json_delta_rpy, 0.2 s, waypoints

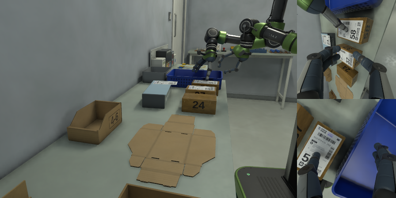R 499 -158 99, 37 1 -93, 41 -90 15, 126, tips 0 -76 145, 12 74 146, -12 74 146. L 397 -24 161, 68 -14 -72, -71 14 -69, 30, tips 0 24 145, 12 -23 147, -12 -23 147. Base. Camera 639 1218 374, 12 -94 -30, -99 -13 -1

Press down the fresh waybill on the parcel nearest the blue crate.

{"right": {"position": {"x": -37.0, "y": 6.8, "z": -5.5}, "rotation": {"roll": -0.5, "pitch": -0.2, "yaw": 0.1}, "thumb": {"thumb_x": 0.0, "thumb_y": 1.0, "thumb_z": 0.0}}, "left": {"position": {"x": 0.3, "y": 8.4, "z": 3.7}, "rotation": {"roll": 0.1, "pitch": -0.3, "yaw": 0.0}, "thumb": {"thumb_x": 0.0, "thumb_y": 0.1, "thumb_z": 0.0}, "index": {"index_x": 0.0, "index_y": -0.1, "index_z": -0.1}, "middle": {"middle_x": 0.0, "middle_y": -0.5, "middle_z": 0.2}}, "base": {"forward": 0.0, "left": -0.1, "turn_left": 0.0}}
